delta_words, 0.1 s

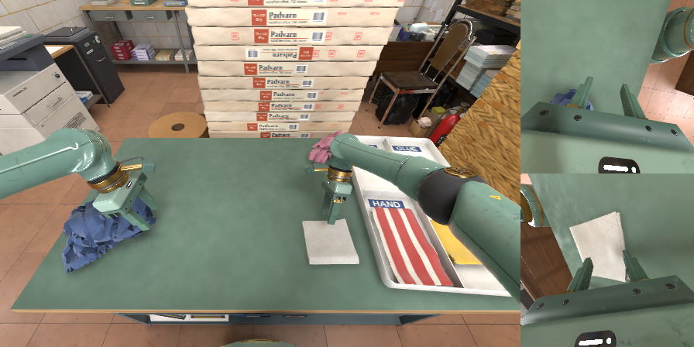R 213 580 347, -14 84 -52, 0 52 85, 54. L -276 461 276, 26 96 -8, 0 -9 -100, 50. Base. Head 0 48. Camera 1455, 0 74 67, 100 0 0

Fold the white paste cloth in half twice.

R left 1 up 18 away 7 tipaway 3 open 4 L right 0 E500500
